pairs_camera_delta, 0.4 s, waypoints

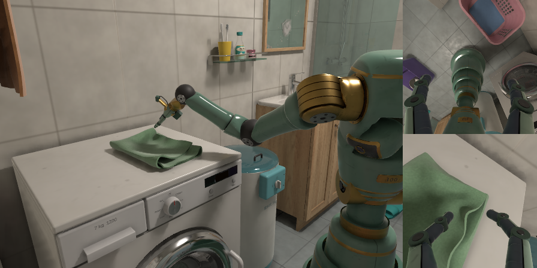R -156 -44 1021, -60 49 63, 28 -61 74, 37, tips 0 -24 97, 0 24 97. L 421 62 360, 4 95 30, -100 1 8, 83, tips 0 50 96, 0 -49 97. Camera 1204, -3 -95 -30

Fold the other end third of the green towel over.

R: position x=+45 y=-3 z=-14 rotation rx=-23.3 ry=+3.9 rz=+11.4 grip=+1 thumb thumb_x=+0 thumb_y=+0 thumb_z=+0 index index_x=+0 index_y=+0 index_z=+0 | L: position x=+0 y=+0 z=+0 rotation rx=-0.1 ry=+0.0 rz=+0.1
